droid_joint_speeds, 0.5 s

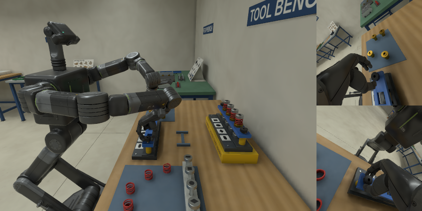R joints 95 25 -98 65 124 -109 -130, 470 -167 946, -1 2 -100, -99 13 2, 24, tips 15 27 124, 24 65 125, 6 66 125, -10 43 55, -22 42 51. L joints 110 19 -111 87 99 -112 168, 469 159 978, 0 0 -100, 25 -97 0, 41, tips 15 -19 124, 24 -75 125, 6 -75 125, -10 -40 66, -21 -39 60. Torso joints 280. Base. Camera 591 -853 1359, -9 93 -35, 100 8 -4

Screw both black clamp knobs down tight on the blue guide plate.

[0.00, 0.00, 0.00, 0.00, 0.00, 0.00, 0.00, 0.91, 0.004, 0.019, -0.009, -0.001, -0.006, -0.003, 0.000, -0.005, -0.001, 0.000, 0.000, 0.000, 0.000, 0.000, 0.000, 0.02, -0.03, -0.12, 0.01, 0.04, 0.12, 0.01, 0.57, 0.000, 0.000, 0.000, 0.000, 0.000, 0.000, 0.000, 0.000, 0.000, 0.000, 0.000, 0.000, 0.000, 0.000, 0.000, 0.000, 0.000, 0.000, 0.000]
